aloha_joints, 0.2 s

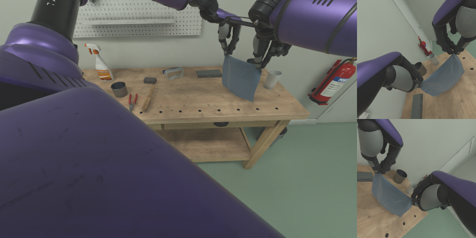R joints 108 -13 -93 61 -126 81 -99, 907 232 265, 24 -2 -97, 97 -7 24, 0, tips 28 78 216, 41 101 217, 10 94 219, -17 75 98, -39 73 89. L joints -42 136 36 83 129 -25 -8, 969 446 264, 21 -9 -97, -89 39 -23, 0, tips 27 -72 218, 42 -90 220, 10 -89 219, -18 -75 98, -39 -74 89. Torso joints 412. Camera 118 56 589, 50 48 -72, 68 -73 -1
[-0.739, 2.378, 0.622, 1.454, 2.248, -0.435, -0.132, 0.00, 0.027, -0.072, 0.218, 0.042, -0.090, 0.220, 0.010, -0.089, 0.219, -0.018, -0.075, 0.098, -0.039, -0.074, 0.089, 1.887, -0.221, -1.616, 1.060, -2.196, 1.421, -1.731, 0.00, 0.028, 0.078, 0.216, 0.041, 0.101, 0.217, 0.010, 0.094, 0.219, -0.017, 0.075, 0.098, -0.039, 0.073, 0.089, 0.412]

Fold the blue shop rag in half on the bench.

[-0.719, 2.365, 0.574, 1.499, 2.260, -0.405, -0.137, 0.00, 0.029, -0.100, 0.208, 0.039, -0.077, 0.215, 0.009, -0.076, 0.213, -0.018, -0.075, 0.097, -0.038, -0.074, 0.089, 1.872, -0.222, -1.623, 1.094, -2.193, 1.437, -1.701, 0.00, 0.029, 0.098, 0.208, 0.039, 0.095, 0.216, 0.010, 0.082, 0.214, -0.018, 0.075, 0.098, -0.037, 0.072, 0.089, 0.413]
